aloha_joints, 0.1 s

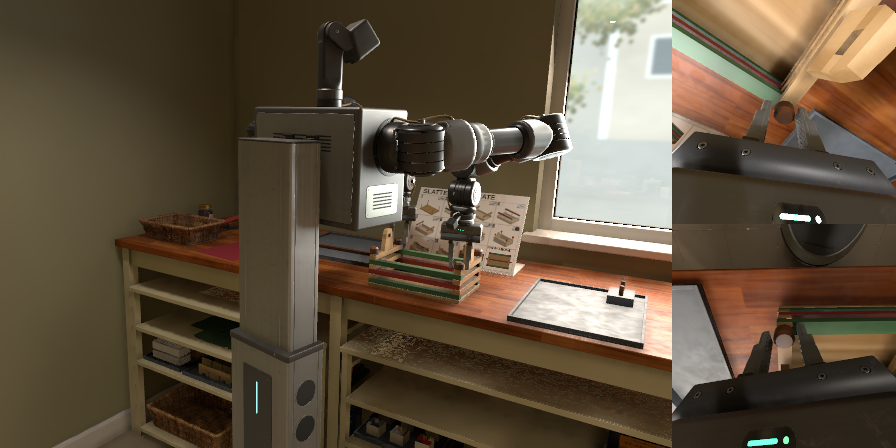R joints 97 25 -114 121 -69 -5 161, 426 -177 119, 0 0 -100, -39 92 0, 35. L joints 105 9 -132 91 -50 14 -157, 550 128 120, 0 0 -100, -52 86 0, 35. Torso joints 876. Base. Camera -904 -900 515, 73 66 -19, 68 -74 3
[1.834, 0.149, -2.298, 1.589, -0.879, 0.245, -2.735, 0.31, 1.688, 0.434, -1.985, 2.109, -1.204, -0.089, 2.806, 0.32, 0.876, 0.000, 0.000, 0.000]

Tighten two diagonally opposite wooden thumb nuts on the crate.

[1.790, 0.181, -2.209, 1.572, -0.972, 0.212, -2.274, 0.31, 1.694, 0.430, -1.994, 2.110, -1.196, -0.090, 2.305, 0.32, 0.876, 0.000, 0.000, 0.000]
